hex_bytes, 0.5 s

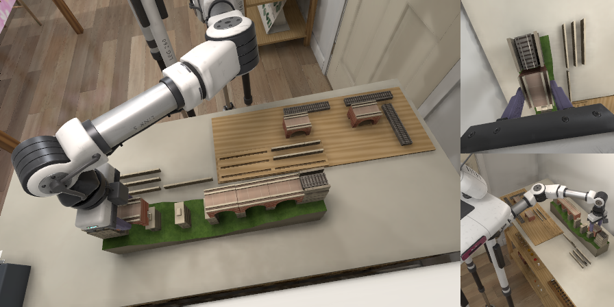R -284 505 150, 0 100 0, -14 0 99, 50. Base. Camera 670, -10 87 48, 99 12 0

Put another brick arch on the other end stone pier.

8447F685381D802800974800800800
